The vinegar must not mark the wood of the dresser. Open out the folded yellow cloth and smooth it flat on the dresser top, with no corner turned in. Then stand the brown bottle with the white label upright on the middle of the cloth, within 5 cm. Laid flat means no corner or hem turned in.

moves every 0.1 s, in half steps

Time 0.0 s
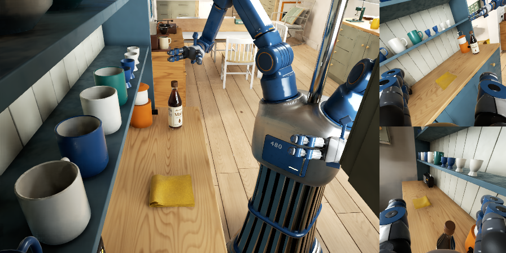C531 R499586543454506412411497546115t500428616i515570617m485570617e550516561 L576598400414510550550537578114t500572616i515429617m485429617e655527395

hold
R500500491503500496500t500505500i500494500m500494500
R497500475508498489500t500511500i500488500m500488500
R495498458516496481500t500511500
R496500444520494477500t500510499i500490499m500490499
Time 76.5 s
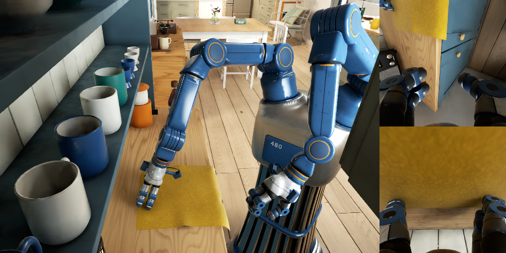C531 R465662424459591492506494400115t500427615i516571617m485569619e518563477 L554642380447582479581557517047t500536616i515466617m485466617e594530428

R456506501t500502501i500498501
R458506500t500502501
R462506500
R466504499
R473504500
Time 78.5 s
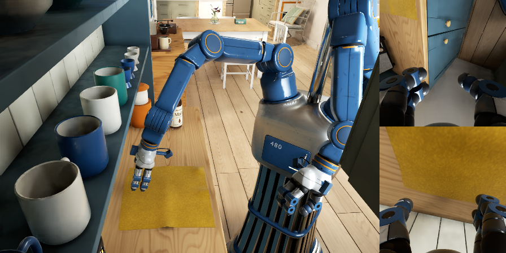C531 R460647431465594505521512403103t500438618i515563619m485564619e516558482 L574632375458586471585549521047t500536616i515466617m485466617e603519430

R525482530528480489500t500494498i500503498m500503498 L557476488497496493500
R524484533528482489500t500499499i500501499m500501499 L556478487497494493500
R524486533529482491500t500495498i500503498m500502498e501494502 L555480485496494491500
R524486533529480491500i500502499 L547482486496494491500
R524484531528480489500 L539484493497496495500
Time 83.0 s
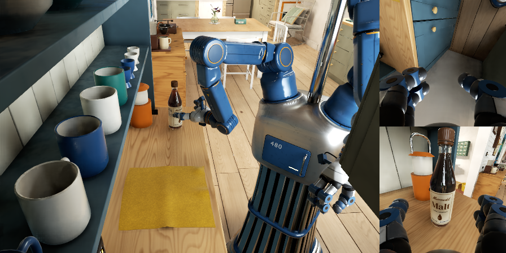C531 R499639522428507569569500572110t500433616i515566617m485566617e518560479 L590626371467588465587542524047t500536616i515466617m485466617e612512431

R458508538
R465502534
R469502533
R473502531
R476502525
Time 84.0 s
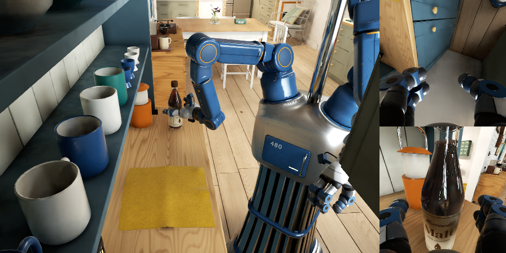C531 R489640532428508569569500573109t500433616i515565617m485565617e514560486 L590626371467588465587542524047t500536616i515466617m485466617e612512431

Rt500512500i500488500m500488500
Rt500512500i500488500m500488500
Rt500511500i500488500m500488500
Rt500511500i500488500m500488500
Rt500512500i500488500m500488500
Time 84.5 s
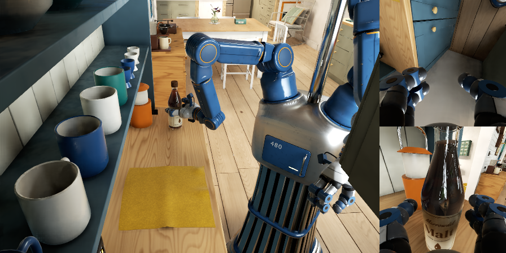C531 R489640532428508569569500573077t500449616i515549617m485549617e514560486 L590626371467588465587542524047t500536616i515466617m485466617e612512431

Rt500511500i500488500m500488500
Rt500512500i500488500m500488500
Rt500512500i500488500m500488500
Rt500505500i500494500
Rt500506498i500495499m500496499
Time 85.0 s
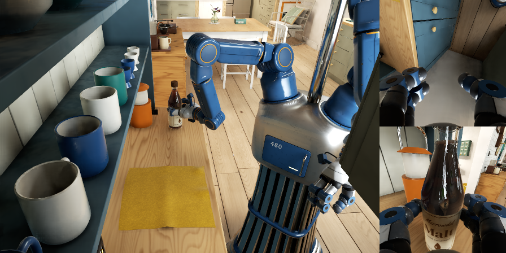C531 R489640532428508569569500573059t500458617i515540618m485539618e514560486 L590626371467588465587542524047t500536616i515466617m485466617e612512431

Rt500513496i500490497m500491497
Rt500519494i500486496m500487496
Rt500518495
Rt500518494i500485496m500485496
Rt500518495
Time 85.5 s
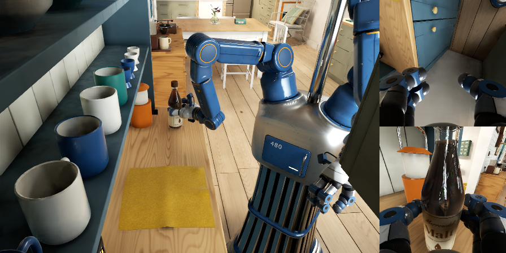C531 R489640532428508569569500573058t500459616i515540618m485539617e514560486 L590626371467588465587542524047t500536616i515466617m485466617e612512431

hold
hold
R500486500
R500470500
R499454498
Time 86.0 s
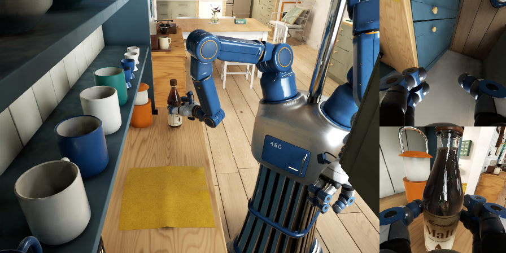C531 R488636532428508568569500573052t500462615i514537617m483537617e514557486 L590626371467588465587542524047t500536616i515466617m485466617e612512431

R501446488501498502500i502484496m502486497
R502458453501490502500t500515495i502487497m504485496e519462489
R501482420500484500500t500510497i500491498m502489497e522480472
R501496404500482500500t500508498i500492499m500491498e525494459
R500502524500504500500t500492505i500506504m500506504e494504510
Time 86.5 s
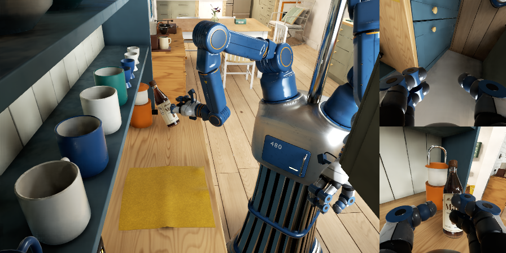C531 R489629516421508561561501579018t500480610i515521614m485521613e520548481 L590626370467588465587542524047t500536616i515466617m485466617e612512431

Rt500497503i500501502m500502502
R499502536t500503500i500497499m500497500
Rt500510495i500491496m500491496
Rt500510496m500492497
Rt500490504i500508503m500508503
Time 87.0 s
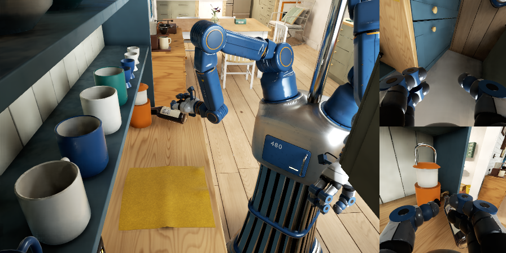C531 R489630525424508565565500576011t500484610i515517613m485518613e518549485 L591626370467588465587542524047t500536616i515466617m485466617e612512431

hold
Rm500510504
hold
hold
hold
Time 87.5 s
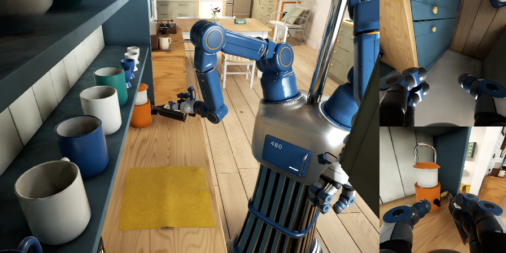C531 R489630525424508565565500576035t500470616i515528617m485528617e518549485 L590626370467588465587542524047t500536616i515466617m485466617e612512431

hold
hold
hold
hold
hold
